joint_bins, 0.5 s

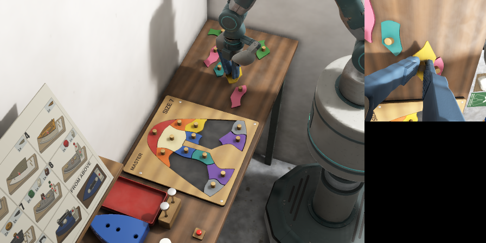R joints -1 31 125 2 28 -73, 451 13 54, -6 1 -100, -96 29 6, 13. Torso joints 173. Camera 76 1197 1336, 28 -56 -78, -92 -39 -5

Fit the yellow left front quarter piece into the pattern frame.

106 134 115 139 133 213 25 128
